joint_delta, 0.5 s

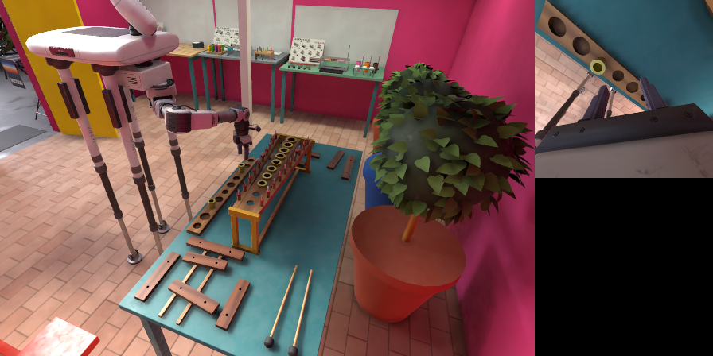R joints 48 101 -100 129 -88 76 25, 602 97 172, 1 -1 -100, 82 -57 1, 55. Torso joints 661. Base. Camera 1175 -1061 933, -29 76 -58, 93 36 1

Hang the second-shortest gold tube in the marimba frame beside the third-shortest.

R408438413517390472626500 B500500500
